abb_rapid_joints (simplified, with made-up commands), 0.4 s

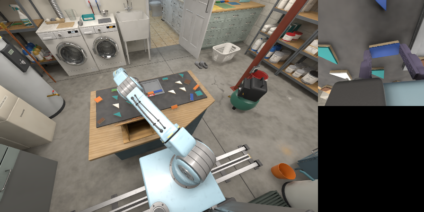R joints -26 74 -26 49 9 72 -21, 725 202 35, 0 0 -100, 9 -100 0, 50. Torso joints 595. Base. Camera 11 161 744, 57 -19 -80, -32 -95 0
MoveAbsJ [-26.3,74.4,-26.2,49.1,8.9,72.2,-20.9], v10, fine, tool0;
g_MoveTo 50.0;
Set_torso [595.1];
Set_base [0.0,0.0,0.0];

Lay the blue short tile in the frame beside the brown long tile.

MoveAbsJ [-24.3,68.7,-25.9,59.1,10.2,67.7,-22.5], v150, fine, tool0;
g_MoveTo 44.1;
